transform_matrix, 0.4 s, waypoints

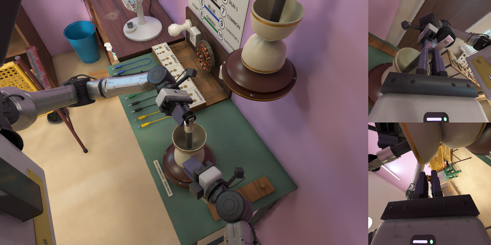R 442 17 212, -21 94 -27, -7 -29 -96, 11. L 480 130 272, 1 -100 -1, -85 -1 53, 12. Base. Camera 309 -250 866, 23 52 -83, 90 -43 -2
right matrix: 0.975 -0.067 -0.211 0.442 0.183 -0.287 0.940 0.017 -0.124 -0.956 -0.267 0.212; gripper: 0.011
left matrix: 0.527 -0.850 0.006 0.480 -0.002 -0.008 -1.000 0.130 0.850 0.527 -0.006 0.272; gripper: 0.012
base: 0.000 0.000 0.000

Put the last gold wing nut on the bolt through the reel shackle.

right matrix: 0.952 -0.296 -0.079 0.463 0.052 -0.097 0.994 0.028 -0.302 -0.950 -0.077 0.248; gripper: 0.000
left matrix: 0.526 -0.850 0.005 0.480 -0.003 -0.008 -1.000 0.130 0.850 0.526 -0.006 0.272; gripper: 0.000
